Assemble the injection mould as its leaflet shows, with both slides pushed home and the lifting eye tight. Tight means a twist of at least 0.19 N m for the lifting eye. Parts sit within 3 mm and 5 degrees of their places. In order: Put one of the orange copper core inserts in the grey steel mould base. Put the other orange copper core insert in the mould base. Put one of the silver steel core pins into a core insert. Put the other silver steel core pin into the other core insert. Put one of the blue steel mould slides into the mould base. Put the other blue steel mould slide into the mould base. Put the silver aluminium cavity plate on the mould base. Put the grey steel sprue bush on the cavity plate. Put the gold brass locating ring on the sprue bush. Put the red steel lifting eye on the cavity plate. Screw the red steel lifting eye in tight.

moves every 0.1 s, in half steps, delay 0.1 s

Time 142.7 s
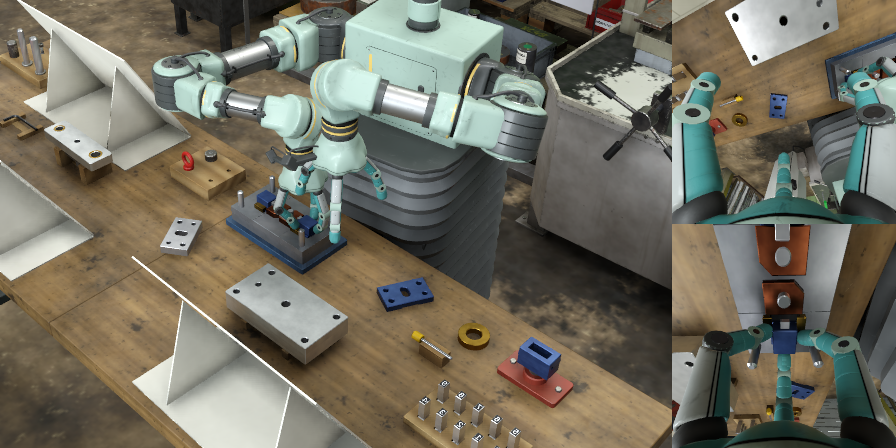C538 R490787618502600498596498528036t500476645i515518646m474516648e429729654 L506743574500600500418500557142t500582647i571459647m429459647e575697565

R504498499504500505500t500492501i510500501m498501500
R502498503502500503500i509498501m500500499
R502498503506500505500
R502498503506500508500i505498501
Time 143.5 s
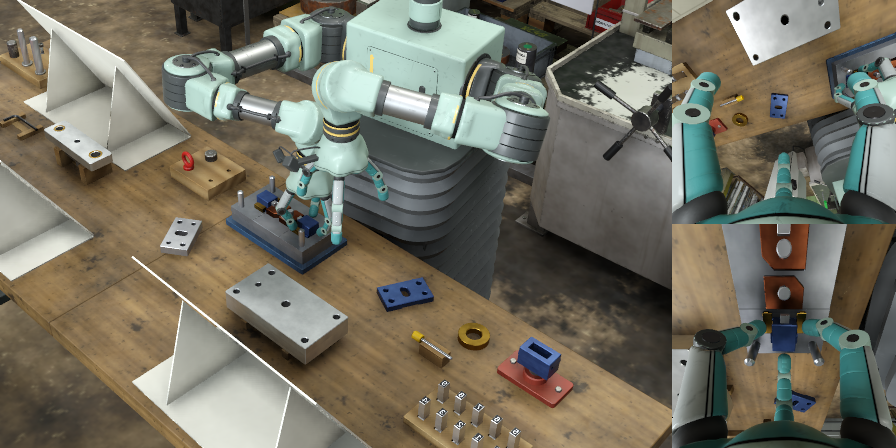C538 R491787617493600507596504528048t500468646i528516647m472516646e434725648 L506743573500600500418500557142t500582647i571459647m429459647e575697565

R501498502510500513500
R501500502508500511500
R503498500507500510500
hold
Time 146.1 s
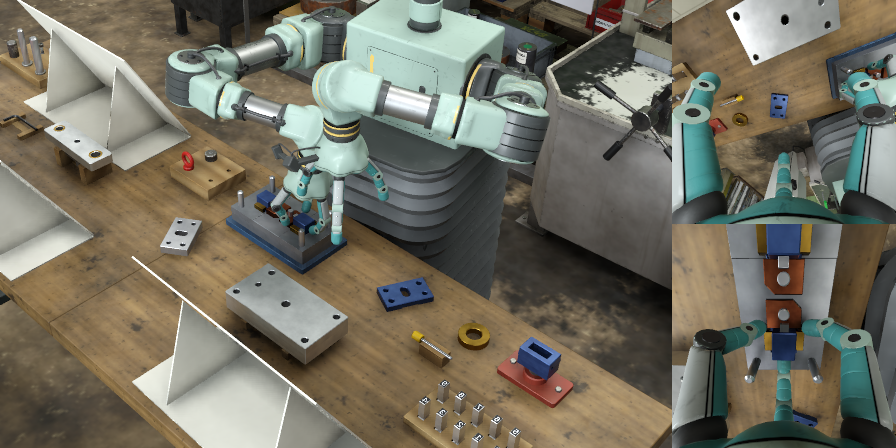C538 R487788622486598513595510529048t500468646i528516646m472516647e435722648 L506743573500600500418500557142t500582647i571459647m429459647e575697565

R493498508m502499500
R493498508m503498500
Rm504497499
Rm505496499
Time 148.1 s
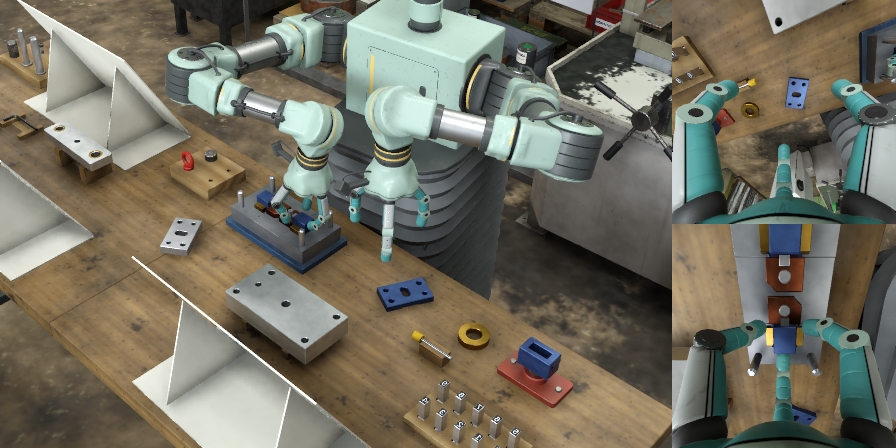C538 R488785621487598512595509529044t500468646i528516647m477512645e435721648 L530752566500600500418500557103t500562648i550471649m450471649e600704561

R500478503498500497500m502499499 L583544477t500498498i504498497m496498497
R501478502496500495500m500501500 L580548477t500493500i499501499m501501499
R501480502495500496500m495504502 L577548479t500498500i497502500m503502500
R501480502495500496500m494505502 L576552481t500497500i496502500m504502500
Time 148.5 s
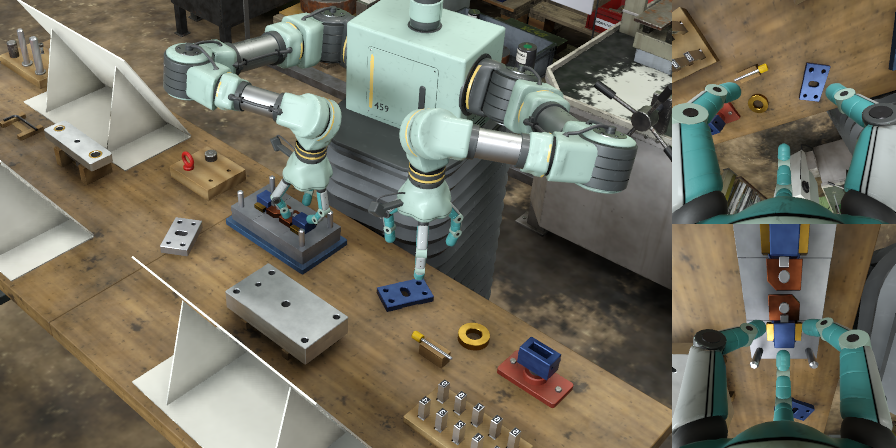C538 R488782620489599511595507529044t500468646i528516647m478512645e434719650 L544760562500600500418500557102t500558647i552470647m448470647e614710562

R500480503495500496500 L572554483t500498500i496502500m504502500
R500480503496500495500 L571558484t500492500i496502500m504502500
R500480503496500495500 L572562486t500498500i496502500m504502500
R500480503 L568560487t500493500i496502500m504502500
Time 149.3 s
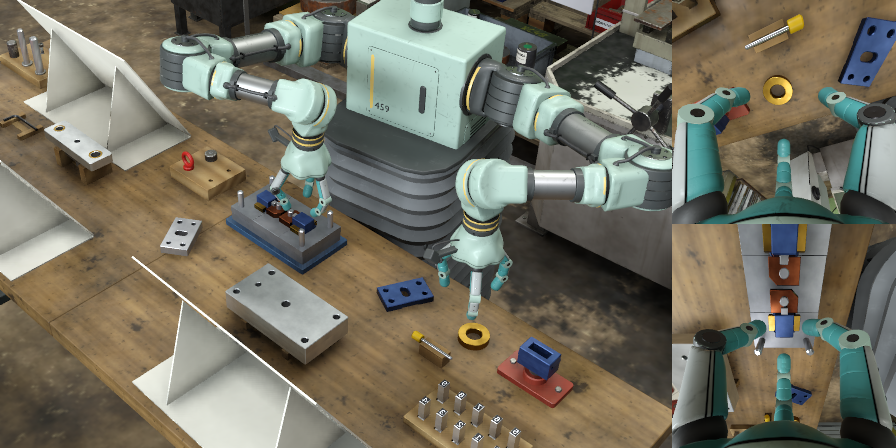C538 R488776620493600507596505528048t500468646i528516647m472516646e432717652 L565779556500600500418500557084t500551647i543475647m457475647e635722568

L510510500t500498500i499501500m501501500
Lt500502500
hold
L500498503
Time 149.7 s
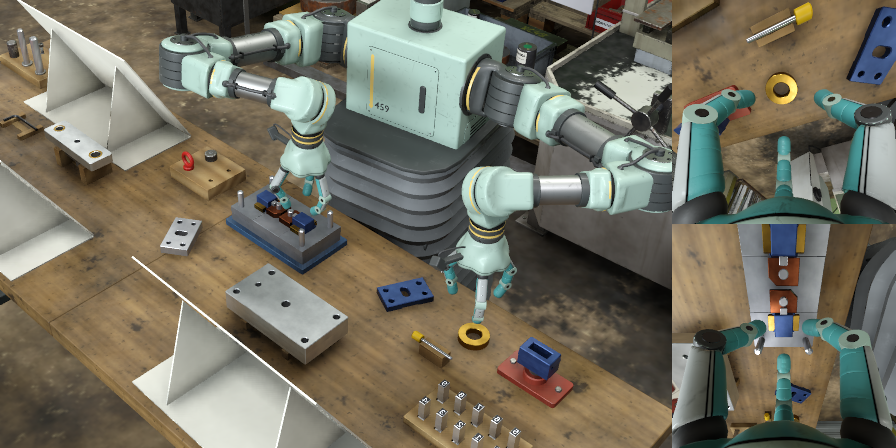C538 R488776621493600507596505528048t500468646i528516647m472516646e432717653 L567780556500600500418500557078t500548647i541477647m460477647e636723569

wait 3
L499494506
R498498504
hold
hold
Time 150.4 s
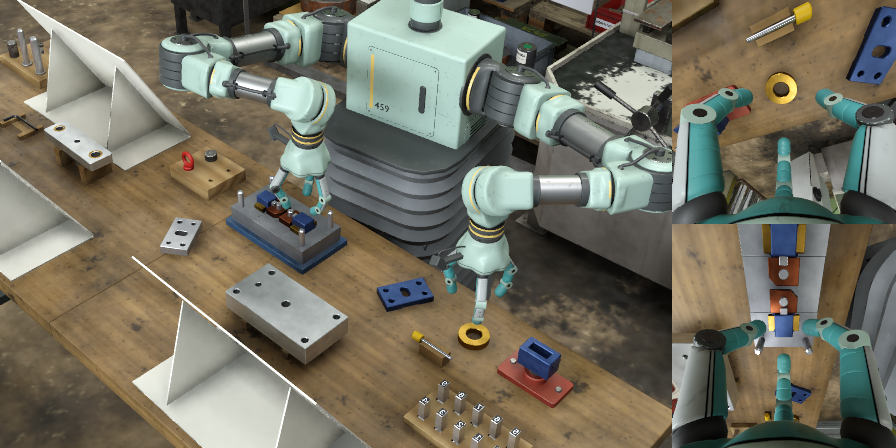C538 R488776621493600507596505528048t500468646i528516647m472516646e432717653 L567780556500600500418500557079t500548646i541476647m459476647e636723569

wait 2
R499494496499500498500t500497500i502501500m498501500
R499492486t500495500i503502500m496502500
R501488472496500498500t500493500i505503500m494503500
R503484460495500496500t500497500i503502500m497502500
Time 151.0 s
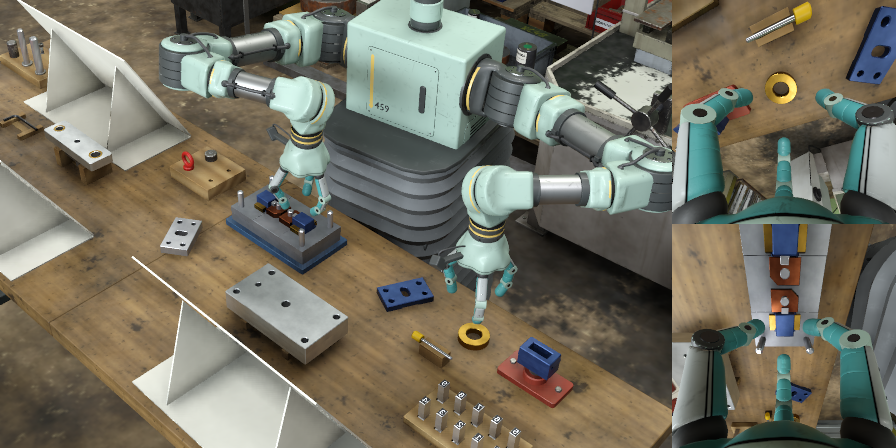C538 R488775619494600506596504528054t500465646i530517647m470517646e432717652 L567780556500600500418500557079t500548646i541476647m459476647e636723569

R502482446495502496500t500491500i509505500m492505500
R500482437494500495500t500496500i504502500m497502500
R501486432t500489500i510506499m490506500
R500492430495500496500t500497500i503502499m497502500
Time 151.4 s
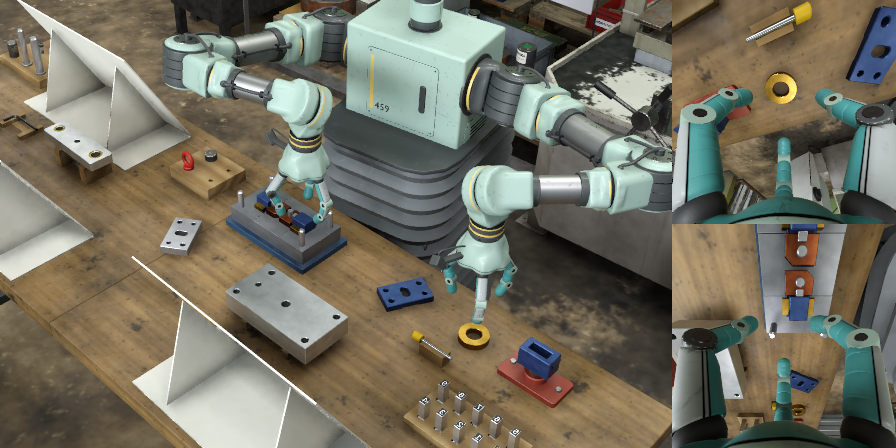C538 R488773610496600504596503528068t500457646i537521647m464521646e435715650 L567780556500600500418500557079t500548646i541476647m459476647e636723569

R501496429t500490500i509506500m491506500
R501498429498500497500t500497500i503502500m497502500
R505500431498500497500t500489500i510506500m490506500
R505500431t500497500i503502500m496502500
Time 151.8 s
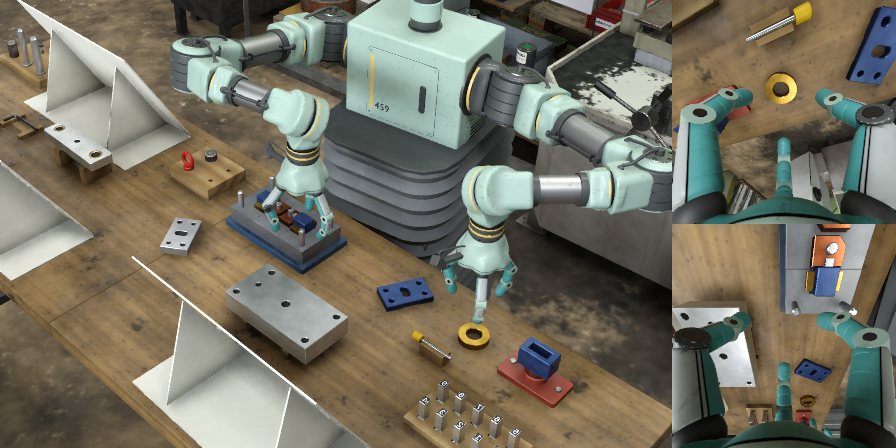C538 R488773597498600503596501528085t500449647i544525647m457525647e440715644 L567780556500600500418500557079t500548646i541476647m459476647e636723569

R505502431496500498500t500490500i509505500m490505500
R504502429t500497500i503502500m497502500
R504504429t500489500i510505500m491505500
R504506429t500497500i503501500m498501500
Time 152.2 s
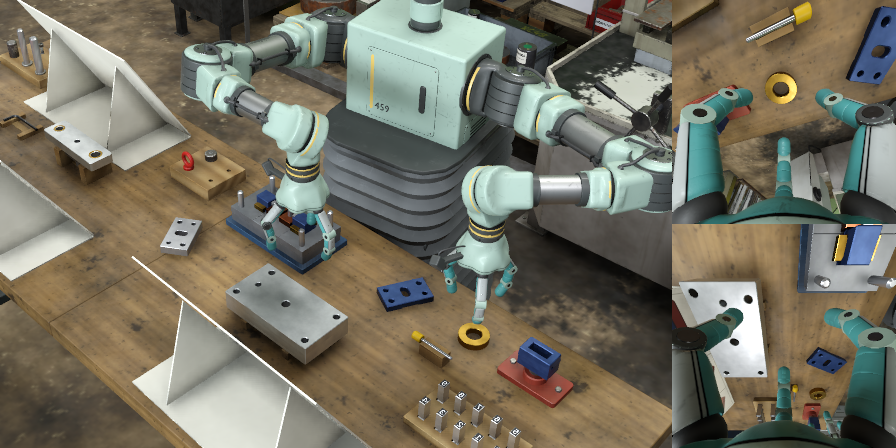C538 R489773585499600501596501528103t500440647i551530647m449530647e447716639 L567780556500600500418500557079t500548646i541476647m459476647e636723569

R501508429497500500500t500491500i509505500m491505500
R499510428t500484500i513508500m486508500
R498514431t500486501i515509500m485509500
R498520434m490506499
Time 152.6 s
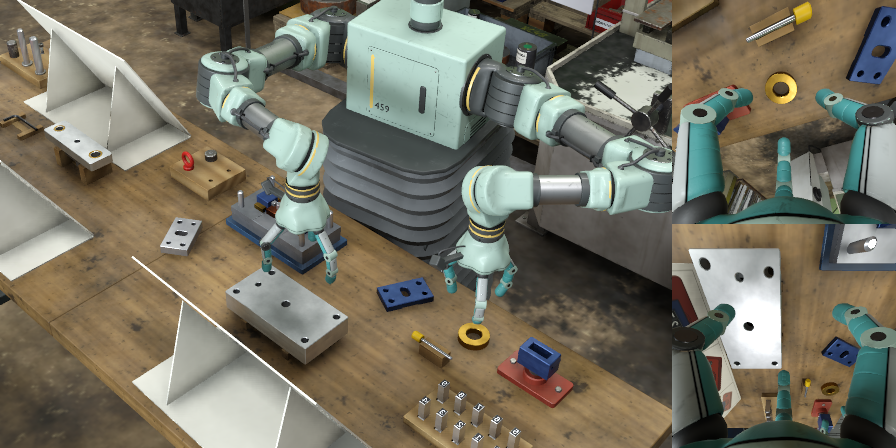C538 R489775572499600501596500528134t500425647i565537647m435537647e455717632 L567780556500600500418500557079t500548646i541476647m459476647e636723569

R497530437t500495499
R497538440t500497499
R497538450
R498536461
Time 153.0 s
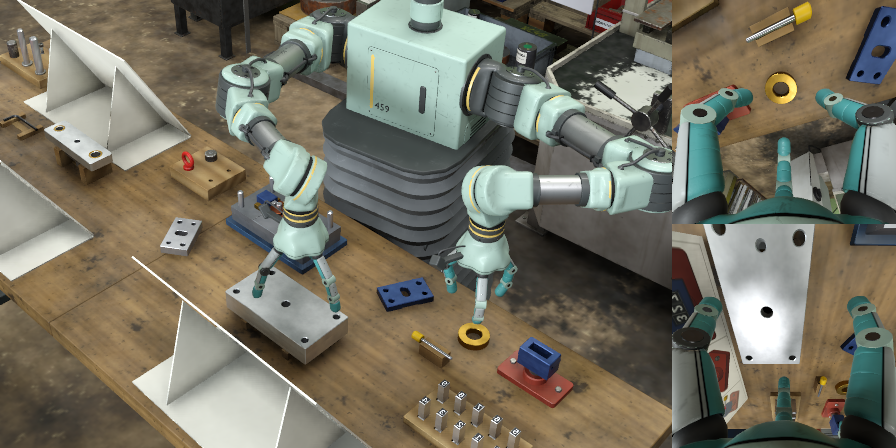C538 R489781561500600501596500528142t500418647i571541647m429541647e465721627 L567780556500600500418500557079t500548646i541476647m459476647e636723569

R498528474
R500522483
R498510491
R499504498
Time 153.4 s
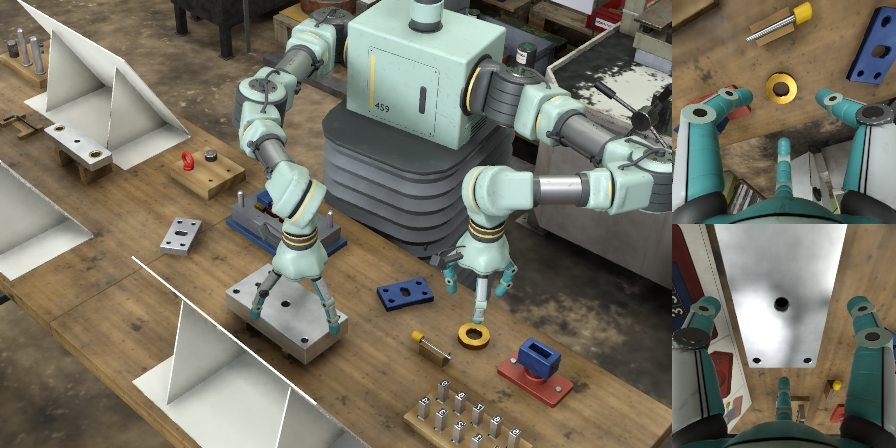C538 R489786556499600501596500528142t500418647i571541647m429541646e471725624 L567780556500600500418500557079t500548646i541476647m459476647e636723569

hold
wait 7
R499498506
R499502506
R499506506
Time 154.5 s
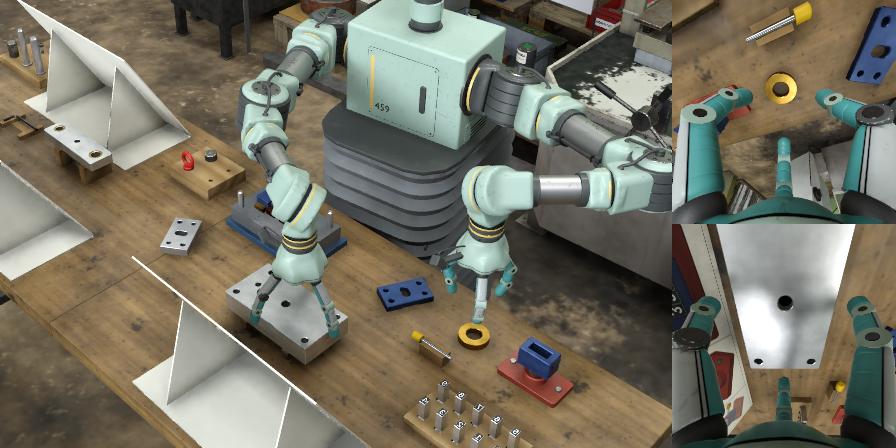C538 R489786555499600500596501528142t500418647i571541647m429541646e471725624 L567780556500600500418500557079t500548646i541476647m459476647e636723569

R501510504
R501512504
R501512504499502498500
R501514504
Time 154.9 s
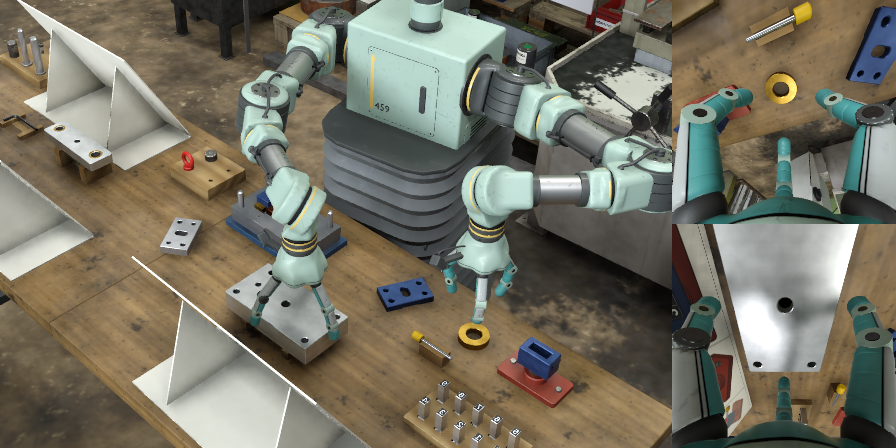C538 R489788556499600500596501528142t500418647i571541647m429541646e470726624 L567780556500600500418500557079t500548646i541476647m459476647e636723569

R501514504
R501514504
R501512504
R501510504
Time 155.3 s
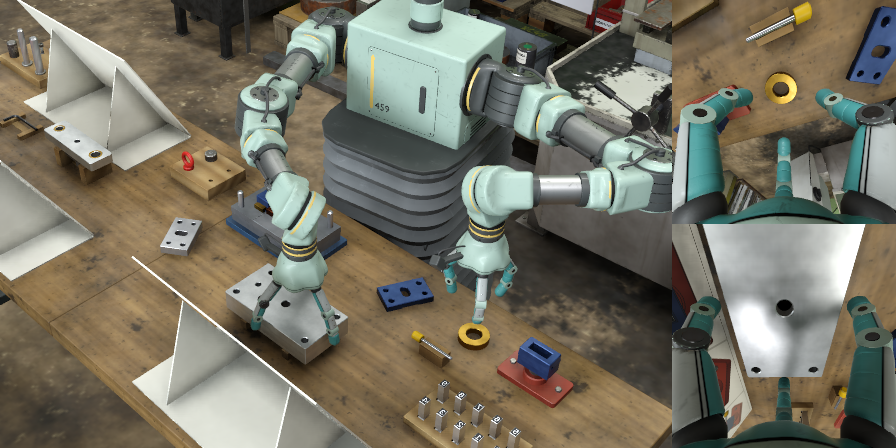C538 R489791555500600500596500527142t500418647i571541647m429541646e470728624 L567780556500600500418500557079t500548646i541476647m459476647e636723569

R501506504
R499502506
hold
hold
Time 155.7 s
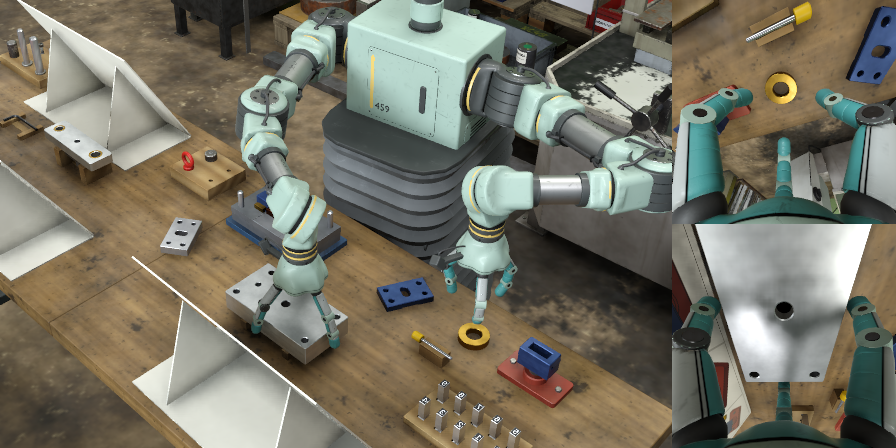C538 R489793556500600500596500527142t500418647i571541647m429541646e470729624 L567780556500600500418500557079t500548646i541476647m459476647e636723569

hold
Rt500505500i496498500m504498500
Rt500513500i489494500m511494500
Rt500512500m510494500
Rt500509500i492495499m509494500
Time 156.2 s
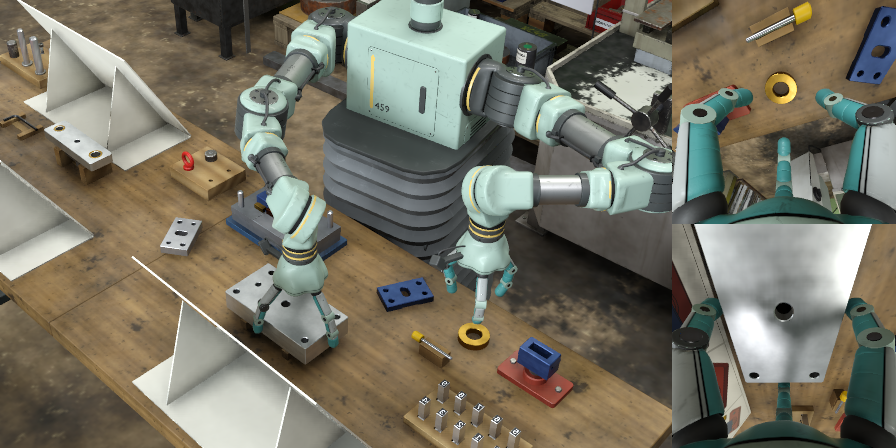C538 R489793556500600500596500527130t500427647i563537648m437537647e470729624 L567780556500600500418500557079t500548646i541476647m459476647e636723569

Rt500499500i501500499m500499500
Rt500508503i484490503m517490503
Rt500524503i466480501m535480500
Rt500536501i453472496m548472495
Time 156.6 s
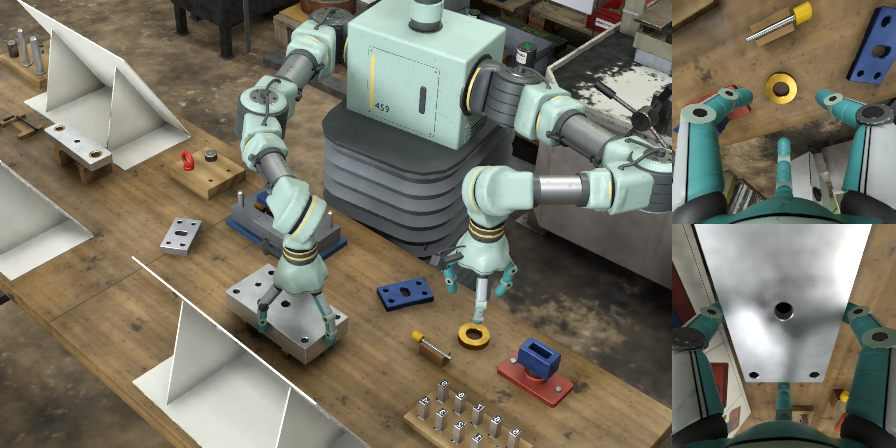C538 R489792555500600500596500527122t500429648i558535647m440534647e470729624 L567780556500600500418500557079t500548646i541476647m459476647e636723569

Ri456472495m547474494
Ri459470495
Rt500535500
Ri459469495
hold
Ri460468495
hold
Ri460467494
hold
Ri461466494
R496496508
R496492508
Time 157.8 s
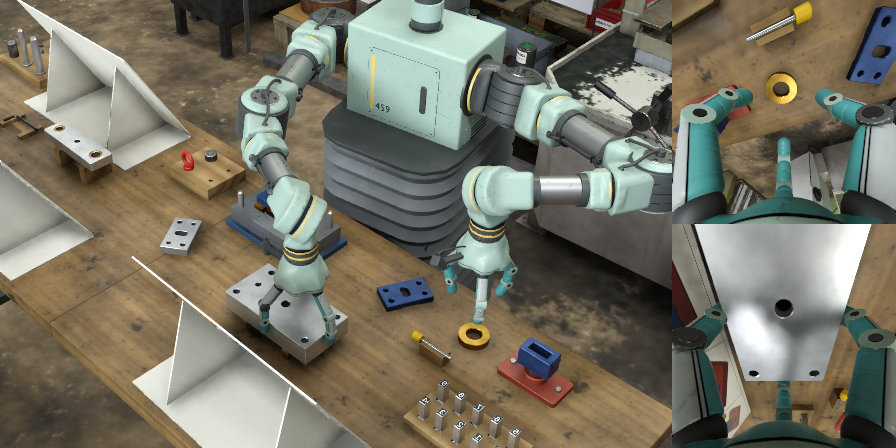C538 R489792555500600500596500527120t500430648i557535648m442533648e470729624 L567780556500600500418500557079t500548646i541476647m459476647e636723569

R496488508i461465494m544474494
R498484507500500500500
R496478505
R498474504
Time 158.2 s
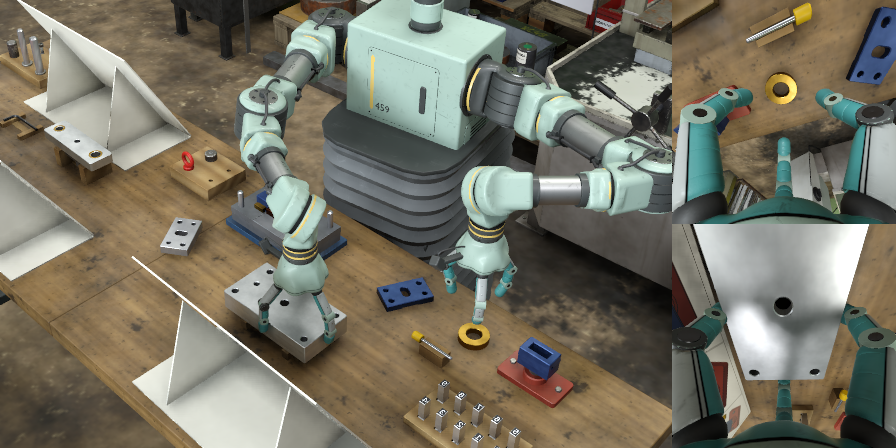C538 R489792556500600500596500527119t500430648i559534648m445532648e470729624 L566780556500600500418500557079t500548646i541476647m459476647e636723569

R499470506i458466494m540475494
R498472507i458465493m537478494
R498472507t500536500i458464493m534481494
R498476507
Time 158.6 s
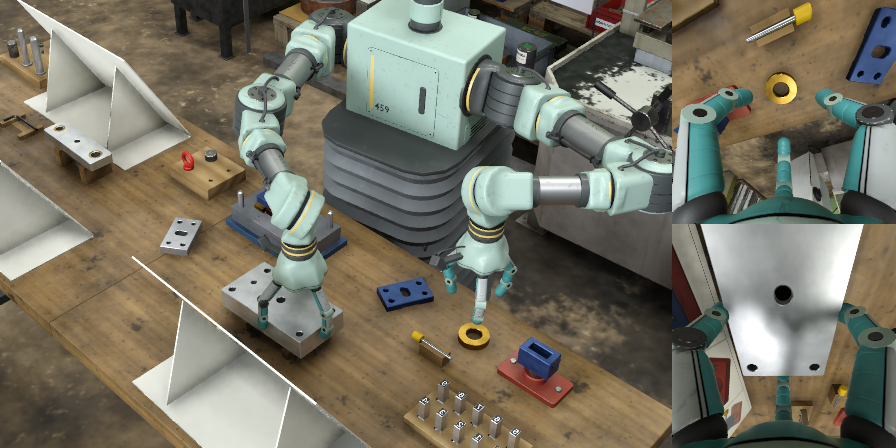C538 R489790555501600500596499527114t500430648i559534648m450528649e469727625 L566780556500600500418500557079t500548646i541476647m459476647e636723569

R500476507
R500472507i459462493m531483496
hold
Rt500537499i459461492m528485496
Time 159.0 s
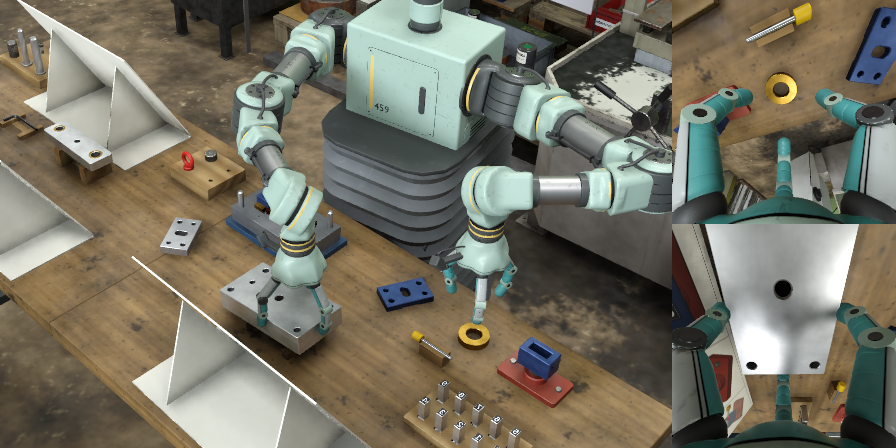C538 R489787555502600499596499527111t500430648i559533648m454525649e469726625 L566780556500600500418500557079t500548646i541476647m459476647e636723569

hold
R500488507504500505500t501537500i458461492m524488496
Rt501535500i460461492
R500488507505498506500t501534501i461461493m522489497
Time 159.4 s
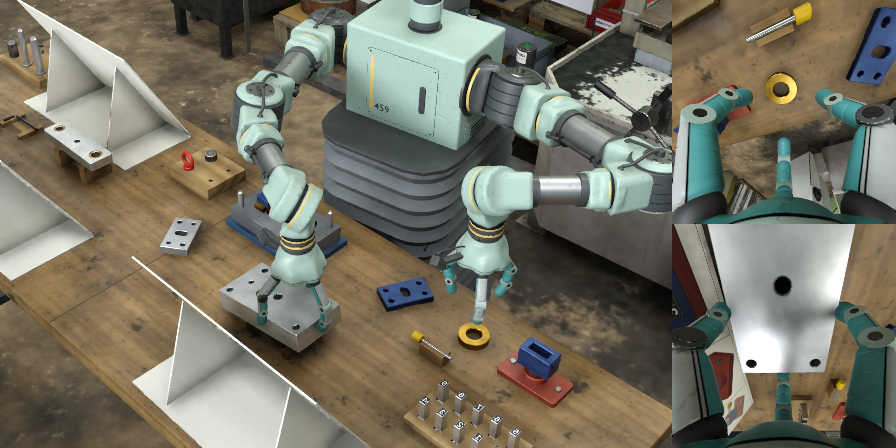C538 R489787555501600499596499527111t500429648i560533648m454525649e469725625 L566780556500600500418500557079t500548646i541476647m459476647e636723569

Rt501533501i463462494m519490498
Rt501531501i465463495m516492499
Rt501529501i467463495m514493499
Rt502529501m512494499
Rt502529501i468464495m511494499
R500488510t502528502i468465496
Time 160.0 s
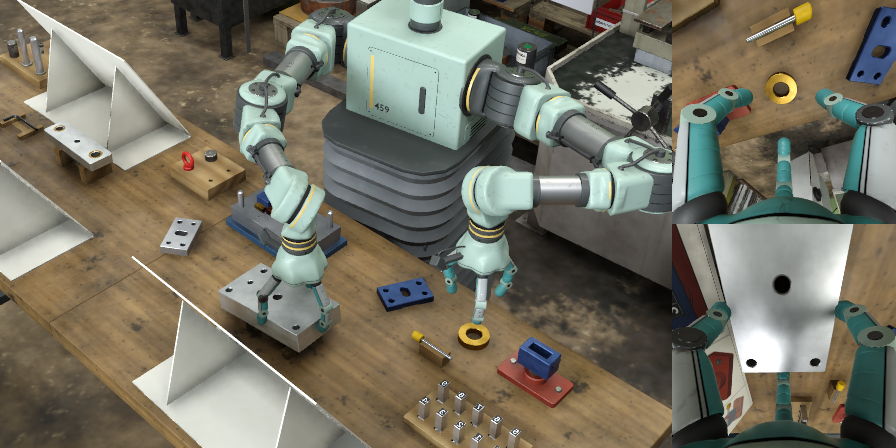C538 R489787555500600500596500528112t500429648i560532648m455525649e470725624 L567780556500600500418500557079t500548646i541476647m459476647e636723569

R498488511t502528502m510495500
Rt502528501i468466496m509495499
Rt502531501i467466496m509495500
R500490510t502533501i465464495m509494500
Rt503531501i467465496
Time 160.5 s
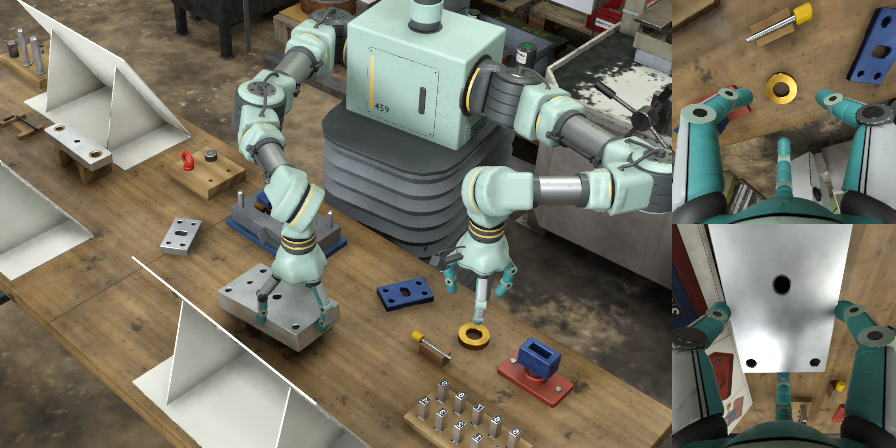C538 R489787556500600500596500528112t500429648i560532648m454525649e469725625 L566780556500600500418500557079t500548646i541476647m459476647e636723569

Rt503529502m509494500
Rt502536500i459461492m512493499
R500492507t502539499i456460490m513492499
R500496507t503537500i459461492
R500500507t503534501i463462493m511493499
R500504507t503533501m510494500
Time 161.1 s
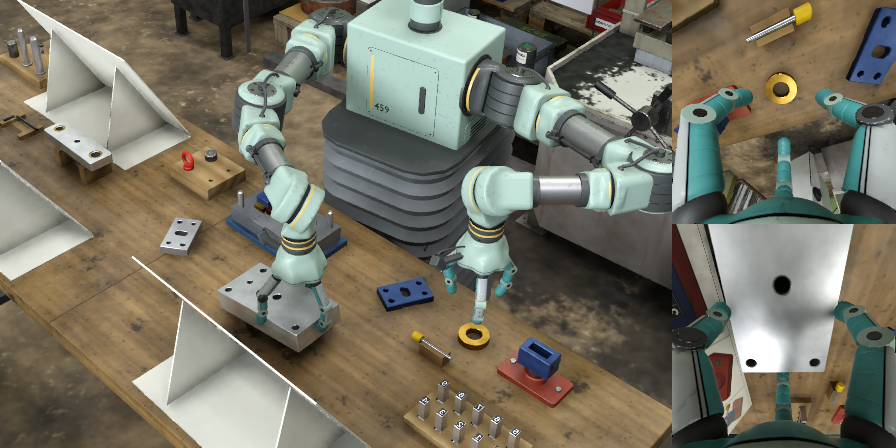C538 R489787556500600500596500528111t500429648i560532648m454525649e470725624 L566780556500600500418500557079t500548646i541476647m459476647e636723569

R499506508t503533501i463462494
R499506508t503533501
R497502510t503534500i461461492m510493499
R496508508499502498500t502528502i464471496m508495499
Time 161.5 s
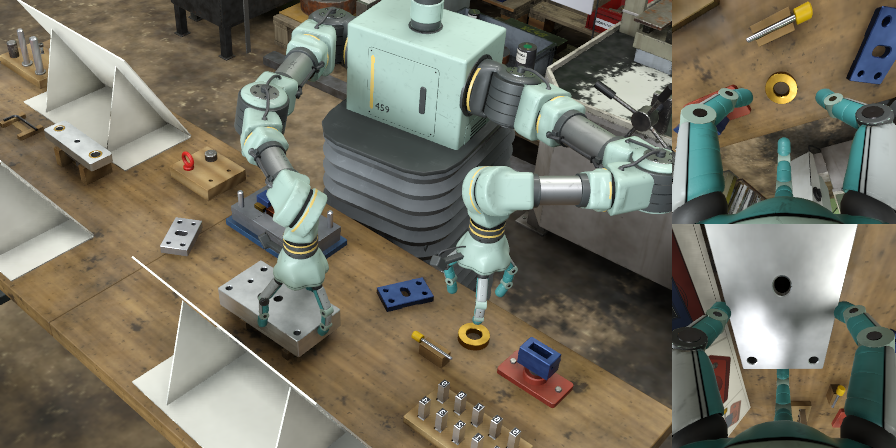C538 R489789556499600501596500528111t500429648i559532648m454525650e470727624 L567780556500600500418500557079t500548646i541476647m459476647e636723569

Rt501509502i489490502m503498500
Rt500499500i501500500m500501500
Rt500498499i503500500m498501500
Rt500497499i504500500m498502500
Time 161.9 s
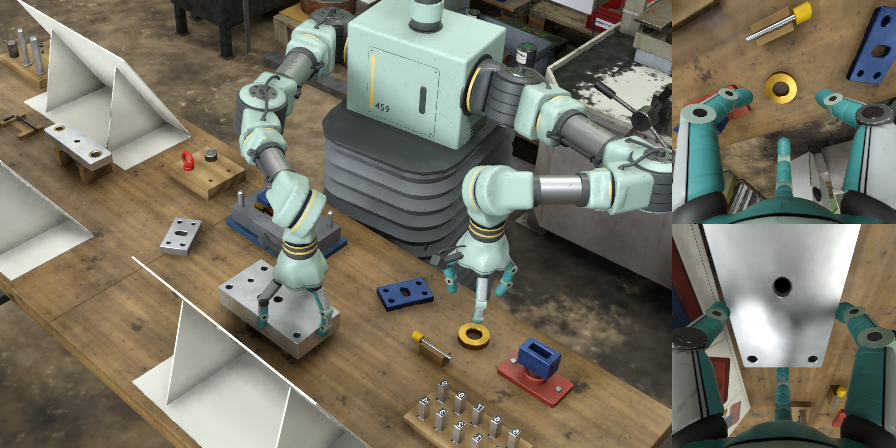C538 R489790556500600500596500528114t500427648i560534648m453525649e470727624 L567780556500600500418500557079t500548646i541476647m459476647e636723569

Rt500496500i504501501m497502501
Rt500494500i508505500m481512499
Rt500493500i507505499m479514498
Rm484511497
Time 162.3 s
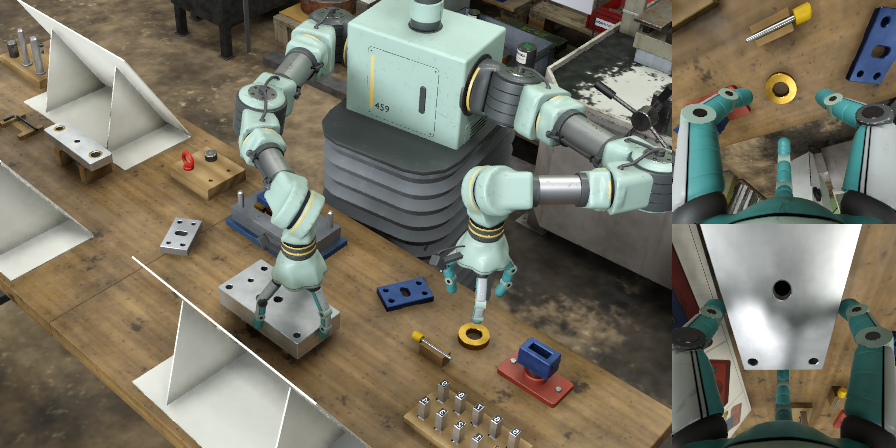C538 R489790556500600500596500528134t500421647i568538648m440533650e469727624 L566780556500600500418500557079t500548646i541476647m459476647e636723569

Ri502502499
R501498504
Rm499501499
hold
hold
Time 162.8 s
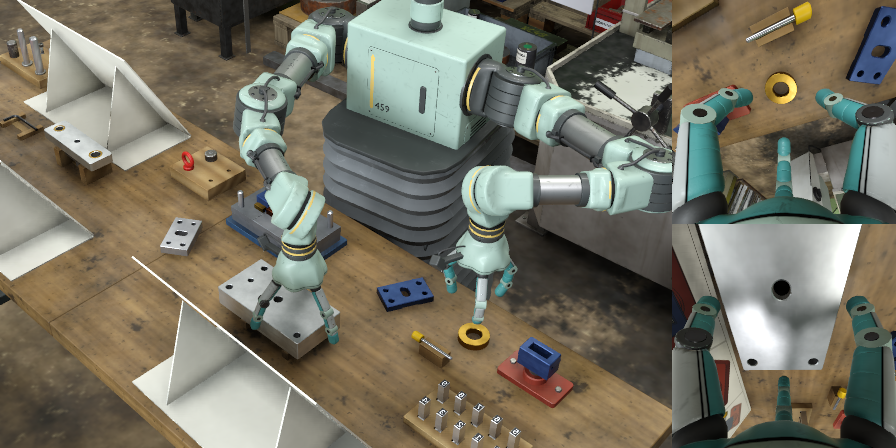C538 R489790556500600500596500528142t500417647i571540647m429541647e469727624 L567780556500600500418500557079t500548646i541476647m459476647e636723569

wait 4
R501496502
hold
hold
hold
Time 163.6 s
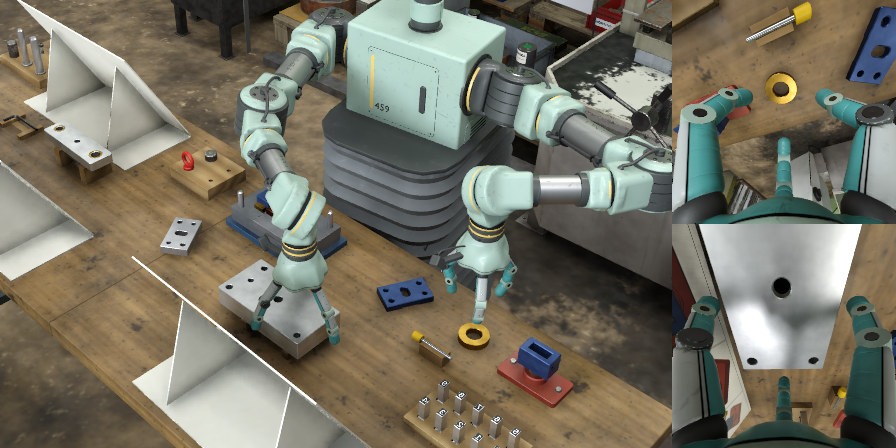C538 R489790556500600500596500528142t500417647i571540647m429541647e470727624 L567780556500600500418500557079t500548646i541476647m459476647e636723569

hold
R499494506 L497494502500494500500
R499490506 L494492502500488500500t500502500i502499500m498499500
R499482506 L490488500500480500500
R501476504 L484484499500472500500t500504500i503498500m496498500
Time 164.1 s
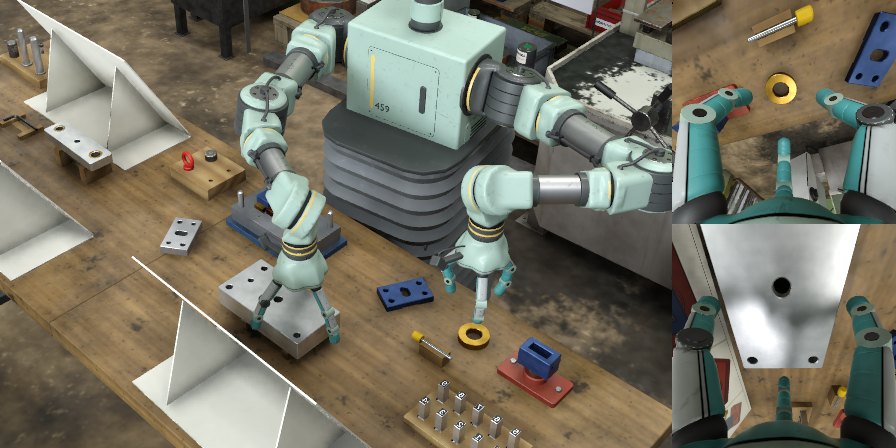C538 R489789556500600500596500528142t500417647i571540647m429541647e470727624 L566780556500600500415500552082t500549646i542476647m458476647e635723569

R500470503 L480482497500464500500i503498500m497498500
R498466504 L476480495500456500500t500503500i503498500m497498500
R494470509500508500500 L472480496500454500500t500503500i503498500m497498500
R489480516500514500500 L469482496500452500500t500504500i504498500m497498500
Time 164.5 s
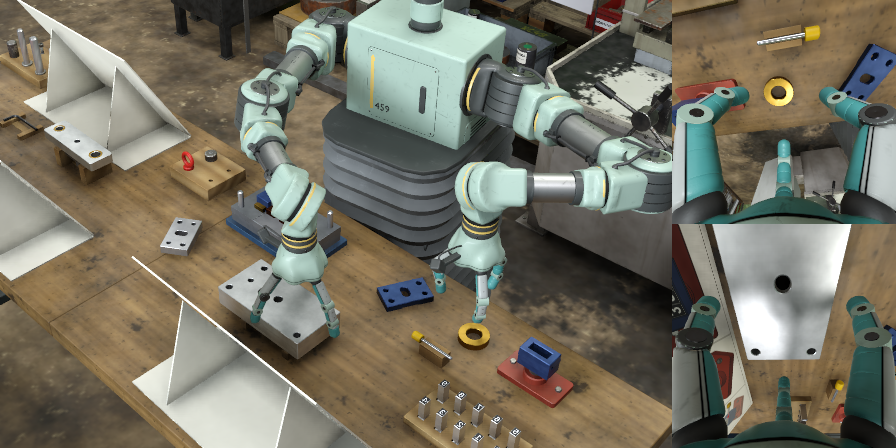C538 R489785556500600500596500527142t500417647i571540647m429541647e470724624 L562777555500600501405500532090t500553647i546474647m454474647e631722567

R481490522500520500500 L469484496500452500500m497498500
R476496525500524500500 L469484496499452498500t500504500i503498500m497498500
R475498526500526500500 L469484496499450498500i503498500m497498500
R476498528500526500500 L468484497497450500500t500503500i503498500m497498500
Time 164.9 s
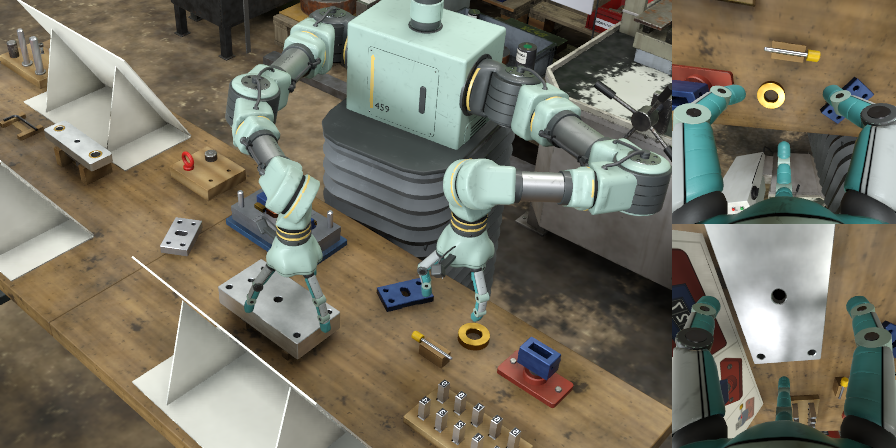C538 R485784559500600500599500514142t500417647i571540647m429541647e464723627 L557775554501600501400501504098t500558647i549472647m451471647e626721564

R476498528500526500500 L468486497498452501500t500503500i503498500m497498500
R478498527500526500500 L468488497498452501500t500503500i503498500m497498500
R476498525500526500500 L466490498500452500500t500503500i503498500m497499500
R475498524500526500500 L464492499500452500500t500503500i503498500m497499500
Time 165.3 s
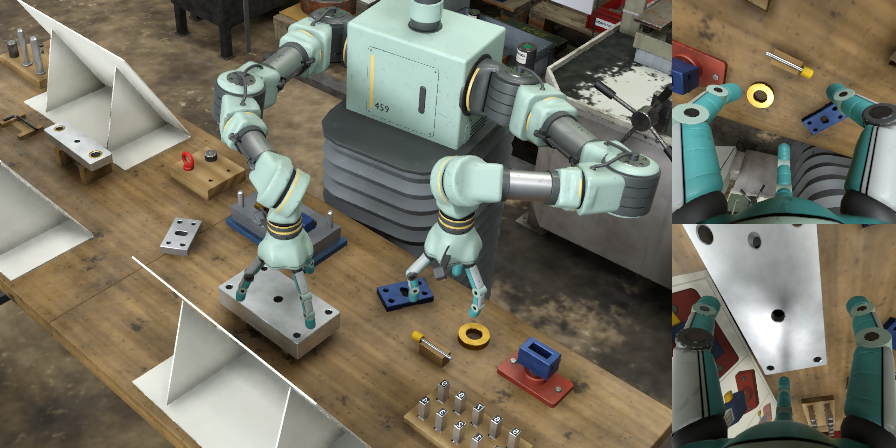C538 R482784563500600500600500499142t500417647i571540647m429541647e458723630 L552773553500600500403500476106t500561647i553469647m447469647e621721563

R474498525500526500500 L463494498500452500500t500503500i503498500m497498500
R474496525500526500500 L462496496500452500500t500503500i503499500m497498500
R476496525500524500500 L462498496500452500500t500504500i503498500m497498500
R476498525500526500500 L462500496500452500500i503499500m497498500
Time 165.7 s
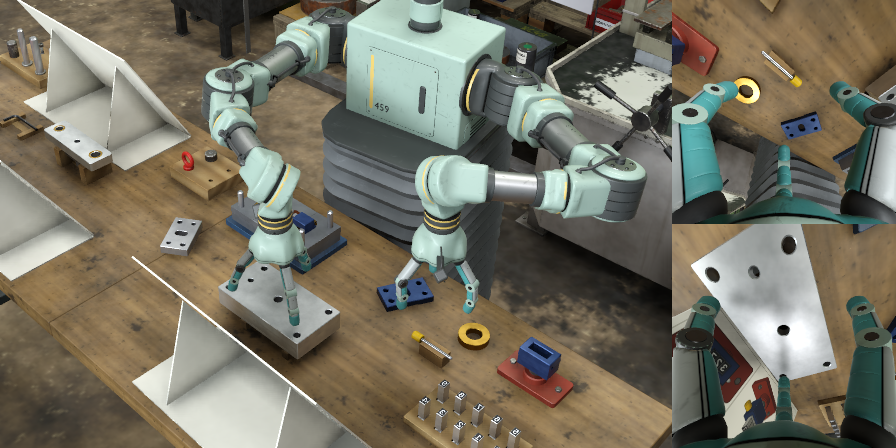C538 R477784566500600500599500484142t500417647i571540647m429541647e453723633 L546773552500600501414500450114t500565647i556468647m444468647e615722560

R476498525500526500500 L462500496500450500500t500504500i503498500m496498500
R476498528500526500500 L459500496498450501500i503498500
R476496528500526500500 L458502497500452500500t500504500i504498500m496498500
R475498526500526500500 L456502498498452501500t500503500
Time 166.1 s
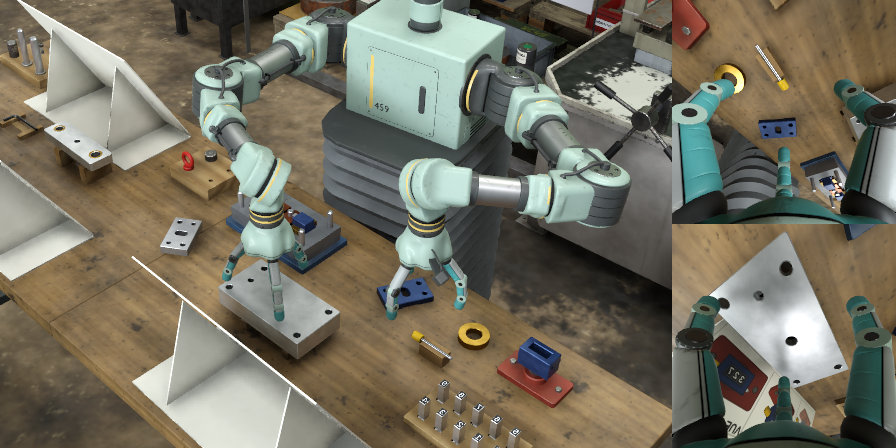C538 R473784570500600500595500470142t500417647i571540647m429541647e448724636 L539773551500600500431500427122t500569647i560465647m440465647e608723559

R475498526500526500500 L456502498500452500500t500504500i504498500m496498500
R475500526500526500500 L456504498500452500500t500503500i503498499
R475498526500526500500 L456504498500452500500t500504500i504498499m497498499
R475500526500526500500 L454504499500452500500t500503500m498498500
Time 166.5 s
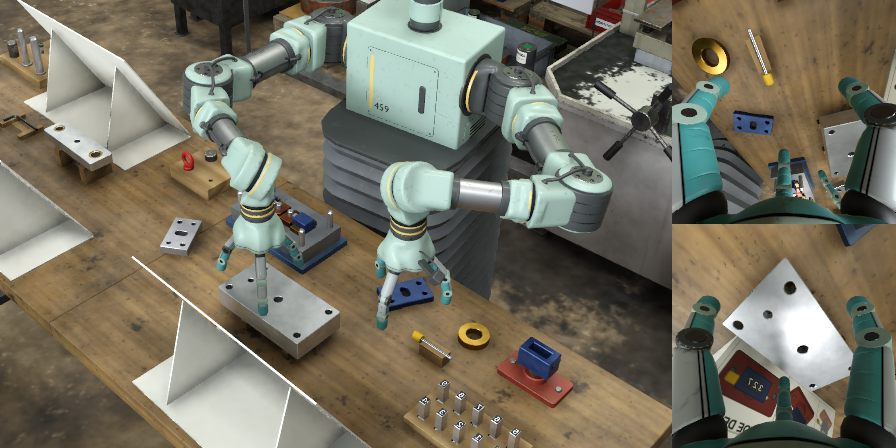C538 R469784574500600500590500455142t500417647i571540647m429541647e443724640 L532774550500600501454501411132t500574647i564463647m436463647e601725557

R476498525500526500500 L454504499500452500500t500504500i503498500m497498500
R478500524500526500500 L452506499499452498500t500502500
R478500524500526500500 L453506498497452500500t500503500i503498500m497499500
R478502524500524500500 L452506499498450501500m498499500
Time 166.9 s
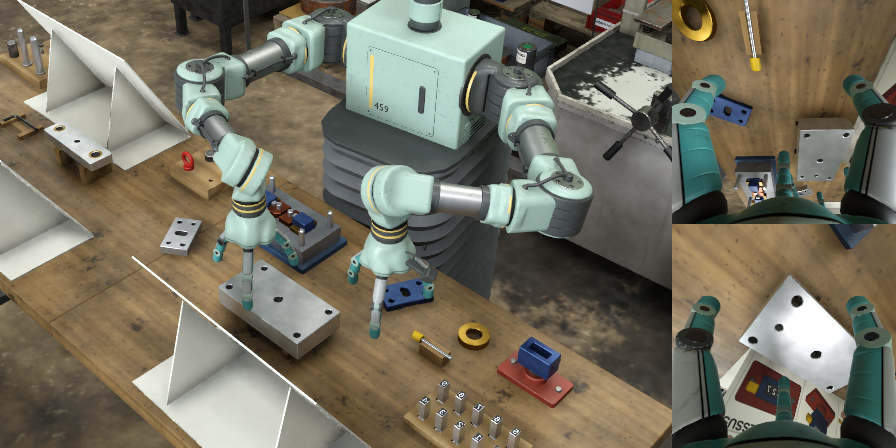C538 R465784578500600500582500442142t500417647i571540647m429541647e439725643 L524776549500600501481501402140t500578647i568461646m432461647e593727557

R478504524500522500500e482518516 L454506499498450501500
R481506522500520500500 L454506499500452500500t500503500i502499500m498498500
R486506518500516500500 L453508500500452500500
R490504513500512500500 L451508502500452500500
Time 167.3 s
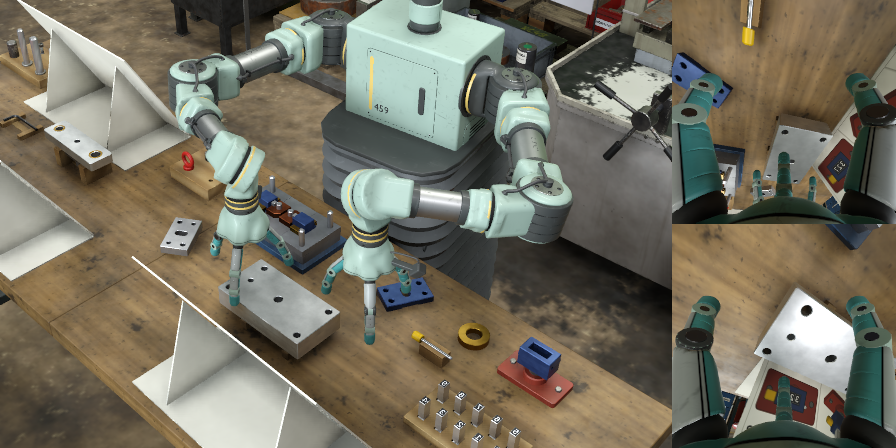C538 R462786581500600500574500433142t500417647i571540647m429541647e436727646 L516777549500600500509500400142t500582646i570459646m429459647e585729557

L452508503500452500500
L454510505500452500500
L454510505498452501500
R500498503 L454514505498452501500
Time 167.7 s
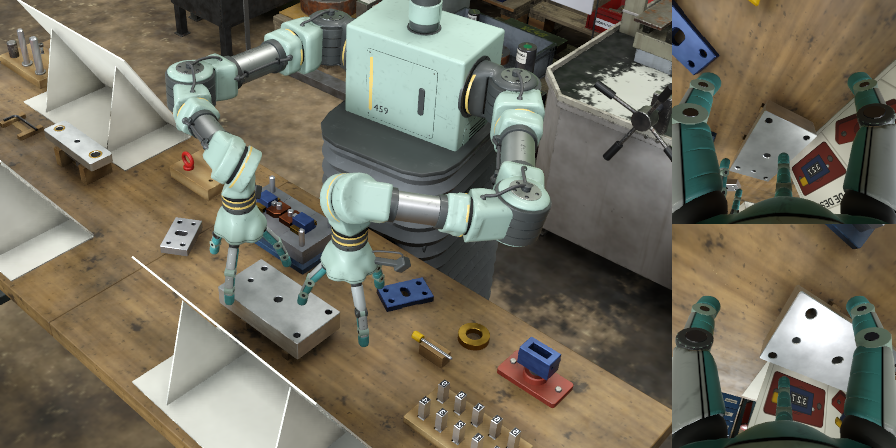C538 R461786582500600500572500431142t500417647i571540647m429541647e435728647 L508779549500600501537501407142t500582646i571459646m429459647e577732558

L454518505498452501500
L452522506500452500500
L453522508500456500500
L459520508500462500500
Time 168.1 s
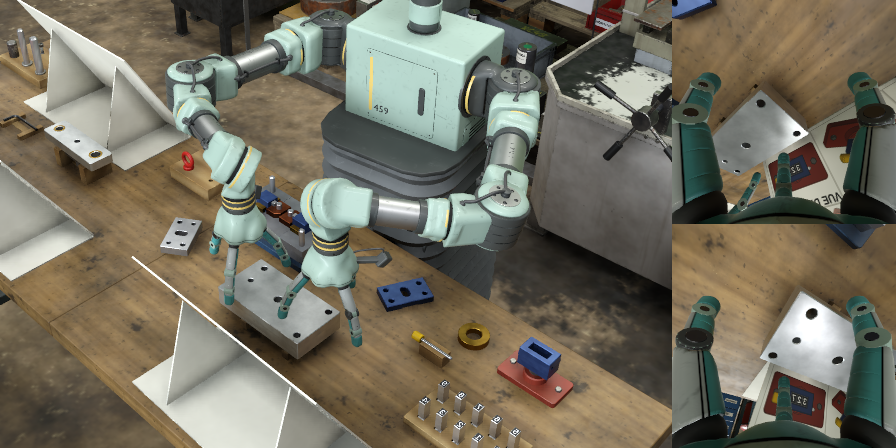C538 R461786582500600500572500431142t500417647i571540647m429541647e435728647 L500783549500600501561500421142t500582647i571459646m429459647e569735559

L468514507500470500500
L478510507498478501500
L488504504
L495500504498494501500
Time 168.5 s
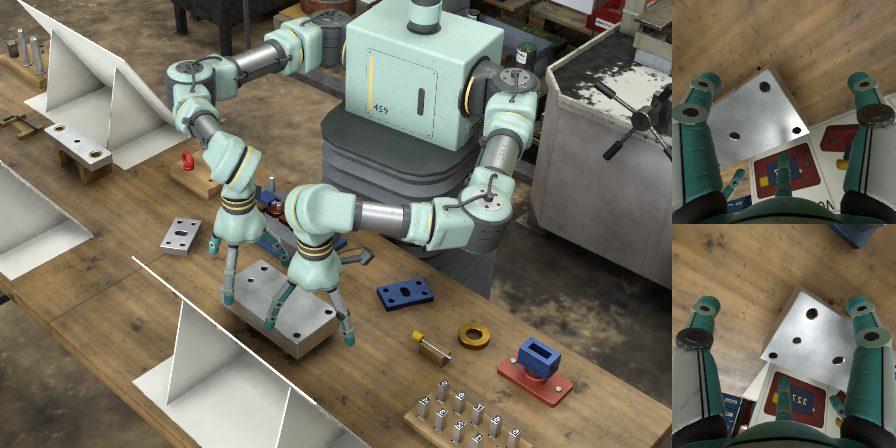C538 R461786582500600500572500431142t500417647i571540647m429541647e435728647 L495785550500600500572500431142t500582647i571459646m429459647e564738560

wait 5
R501498502
L504498502
hold
hold
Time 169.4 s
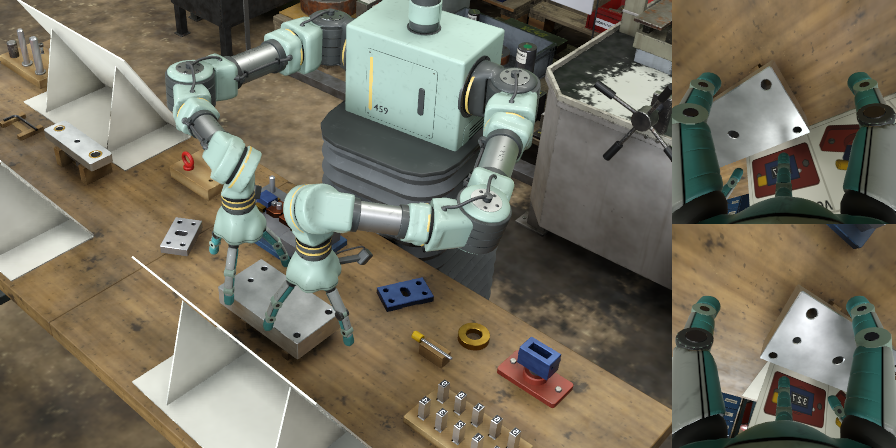C538 R461786582500600500572500431142t500417647i571540647m429541647e435728647 L495785550500600500572500431142t500582647i571459646m429459647e564738560

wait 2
R502500503
R502502503 L501502502
R502506503 L501506502
R501508502 L501512504
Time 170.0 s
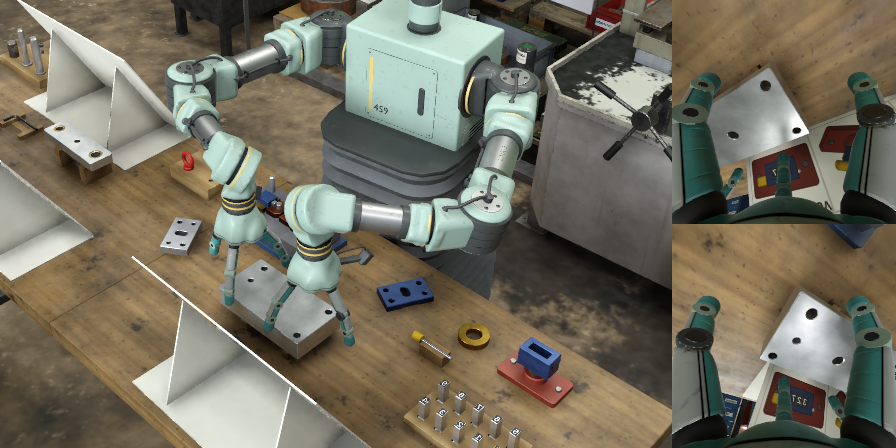C538 R461787582500600500572500431142t500417647i571540647m429541647e435728647 L495786550499600500572500431142t500582647i571459646m429459647e565738560

R501512502 L501514504
R501514502 L501518504
R502514503 L501518502
R502514503 L501520502500500497500
